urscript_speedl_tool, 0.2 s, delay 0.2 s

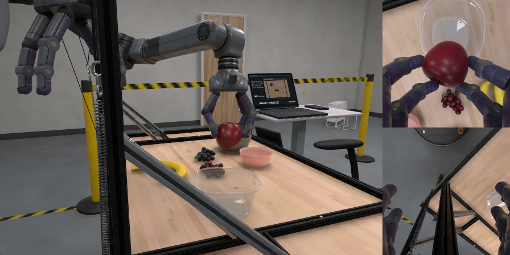R -201 26 508, 0 100 0, 44 0 90, 151, tips 22 -87 176, 22 87 176, -22 87 176, -22 -87 176. L 104 185 778, -1 97 -23, -100 -1 -1, 63, tips 23 40 175, 22 -42 175, -22 -21 174, -22 23 175. Camera 374, 0 22 98, 100 1 0

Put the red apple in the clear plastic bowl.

speedl(in_tool([0.000, 0.000, 0.000, 0.00, 0.00, 0.00]), a=5) # right
rq_move(0) # right
set_thumb([0.000, 0.000, 0.000]) # right
set_index([0.000, 0.000, 0.000]) # right
set_middle([0.000, 0.000, 0.000]) # right
set_ring([0.000, 0.000, 0.000]) # right
speedl(in_tool([0.139, 0.024, 0.107, 0.01, 0.15, 0.09]), a=5) # left
rq_move(174) # left
set_thumb([0.000, 0.000, 0.000]) # left
set_index([0.000, 0.000, 0.000]) # left
set_middle([0.000, 0.000, 0.000]) # left
set_ring([0.000, 0.000, 0.000]) # left
